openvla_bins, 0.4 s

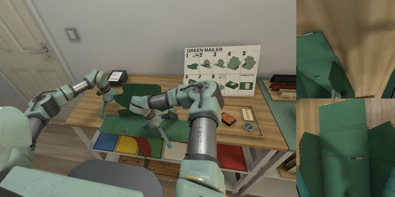R 87 156 806, 52 54 66, -60 78 -16, 142, tips 0 -109 127, 105 60 118, -105 61 117. L -191 60 953, 32 72 62, -6 -64 77, 142, tips 0 108 128, 94 -54 130, -95 -54 129. Base. Camera 1506, -11 -72 -69

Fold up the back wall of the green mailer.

131 125 135 111 113 131 254 128 128 128 128 128 128 128 128 128 128 128 128 128 128 128 255 128 128 128 128 128 128 128 128 128 128 128 128
